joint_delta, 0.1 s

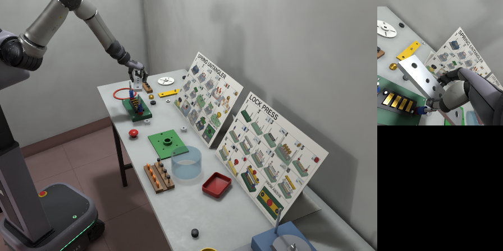R joints 146 24 -9 115 70 29 -55, 479 -339 181, 0 0 -100, 68 -74 0, 35, tips 13 14 105, 20 61 105, 5 61 105, -8 36 47. Torso joints 810. Base. Camera -525 -1378 887, 66 49 -57, 59 -81 -2

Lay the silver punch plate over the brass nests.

R519526508537374475504485t500521495i499489498m500490497r500500500 B500500500
